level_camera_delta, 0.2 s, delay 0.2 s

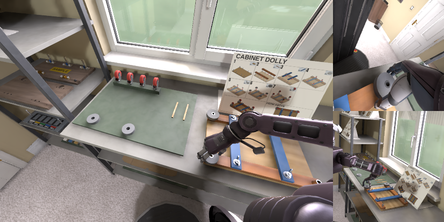R 172 509 210, 0 100 0, -96 0 -26, 68, tips 13 -1 105, 20 80 106, 5 80 105, -9 34 54, -18 33 50. Base. Head -15 49. Camera 560, 0 75 66, 100 0 0

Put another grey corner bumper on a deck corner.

R461468516500500500508t500496500i500504500m500504500r500499501l501500499 B500500500 E501500
